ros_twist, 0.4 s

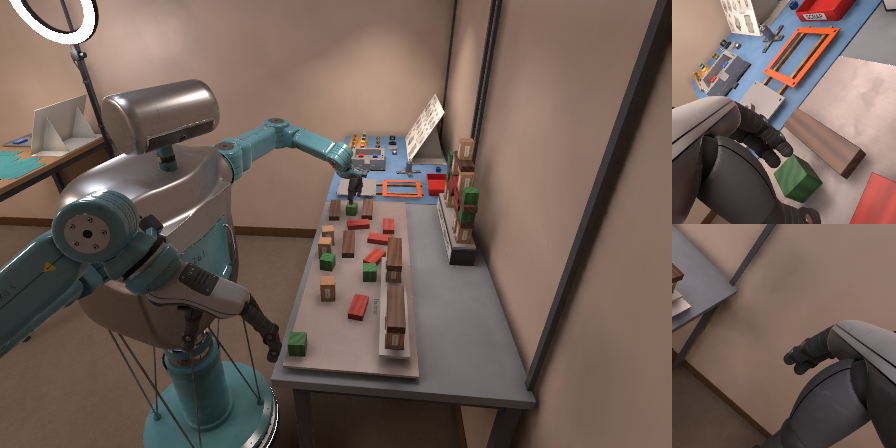R 453 -371 332, 1 0 -100, 98 20 0, 96, tips 15 -12 123, 21 106 124, 4 106 125. L 400 546 99, -1 0 -100, -8 -100 0, 53, tips 15 -13 124, 21 -81 126, 4 -81 125. Base. Camera 699 -674 729, -25 82 -51, 96 28 -3

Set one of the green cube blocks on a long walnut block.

right_twist: {linear: {x: 0.000, y: 0.000, z: 0.000}, angular: {x: 0.00, y: 0.00, z: 0.00}}
right_gripper: {position: 0.096}
right_thumb: {thumb_x: 0.000, thumb_y: 0.000, thumb_z: 0.000}
right_index: {index_x: 0.000, index_y: 0.000, index_z: 0.000}
right_middle: {middle_x: 0.000, middle_y: 0.000, middle_z: 0.000}
left_twist: {linear: {x: -0.048, y: 0.109, z: -0.023}, angular: {x: 0.00, y: 0.01, z: 0.27}}
left_gripper: {position: 0.054}
left_thumb: {thumb_x: 0.000, thumb_y: 0.000, thumb_z: 0.000}
left_index: {index_x: 0.000, index_y: 0.000, index_z: 0.000}
left_middle: {middle_x: 0.000, middle_y: 0.000, middle_z: 0.000}
cmd_vel: {linear: {x: 0.000, y: 0.000}, angular: {z: 0.000}}
